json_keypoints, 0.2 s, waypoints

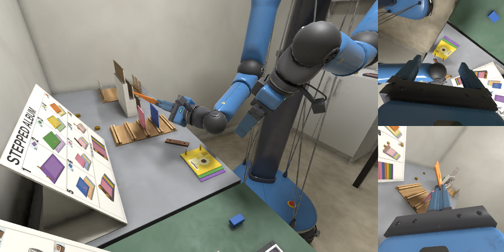R 307 -550 179, -39 -92 2, -58 27 77, 2. L 451 -250 216, -27 -33 -91, 87 -49 -8, 94. Base. Camera 916 -334 458, -85 -15 -50, -18 98 2
{"right": {"points": [354.4, -439.3, 175.8, 313.5, -552.5, 170.4, 300.8, -546.6, 187.0]}, "left": {"points": [483.4, -210.6, 324.6, 500.7, -277.9, 211.4, 401.9, -221.9, 220.3]}, "base": [0.0, 0.0, 0.000]}

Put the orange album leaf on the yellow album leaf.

{"right": {"points": [339.4, -385.5, 147.0, 324.5, -504.9, 151.7, 314.9, -501.4, 168.9]}, "left": {"points": [483.4, -210.7, 324.6, 500.8, -278.1, 211.4, 401.9, -222.0, 220.3]}}
